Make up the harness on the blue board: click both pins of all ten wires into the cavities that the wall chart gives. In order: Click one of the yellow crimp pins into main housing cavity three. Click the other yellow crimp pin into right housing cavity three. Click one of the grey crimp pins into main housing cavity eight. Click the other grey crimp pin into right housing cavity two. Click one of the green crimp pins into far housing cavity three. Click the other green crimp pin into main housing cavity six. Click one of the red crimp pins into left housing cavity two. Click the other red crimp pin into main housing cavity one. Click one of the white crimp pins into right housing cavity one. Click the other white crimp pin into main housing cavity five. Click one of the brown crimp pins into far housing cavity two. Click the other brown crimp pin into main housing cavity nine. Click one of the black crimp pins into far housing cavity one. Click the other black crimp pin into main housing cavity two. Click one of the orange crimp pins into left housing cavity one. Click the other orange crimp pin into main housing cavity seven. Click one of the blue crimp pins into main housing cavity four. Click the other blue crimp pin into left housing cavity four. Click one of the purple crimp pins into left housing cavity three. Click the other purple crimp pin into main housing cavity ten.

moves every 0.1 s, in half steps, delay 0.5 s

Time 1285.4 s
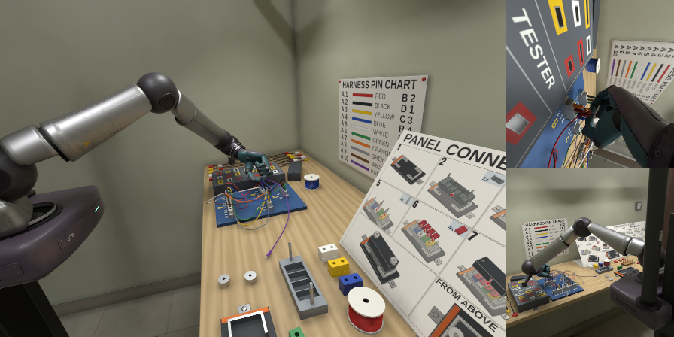C521 R499584440514562423598500518000t518538607i519555608m506544574r490541566l479539560e439499404

Rm500500497r500500498l500500498
Ri501495497r500500497l500500497
Rt500506497i501495497m500500497r500500497
Ri501494497m500500497r499500497l501500498
Rt501507496i502494496m500500497l501501498
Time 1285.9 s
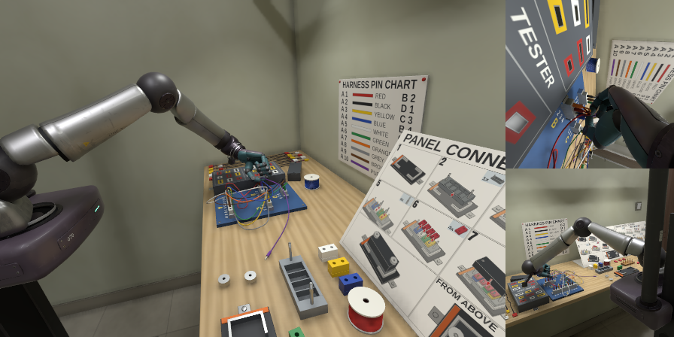C521 R498584440514562423598500518000t518538608i519552609m506544574r490541566l479539560e439499404

Ri502493496m500500497r500501498
Rt501508496i501493495r500501498l500501498
Rt500508496m500500498
Rt500509495i497493495
Rt500509495i498492494
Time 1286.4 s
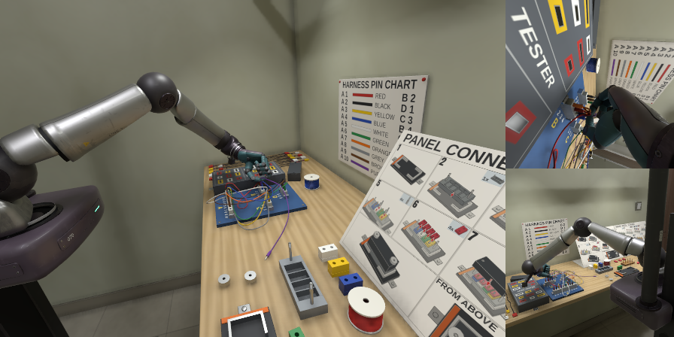C521 R498584440514562423598500518000t517539607i519551608m507544570r490541562l479539556e439499404

Rt501510495i499491494
Rt501510495i500490494
Rt501507497i501493496
Rt501504498i501496497r500500499l500500499
Rt501503499i501496498r499500500
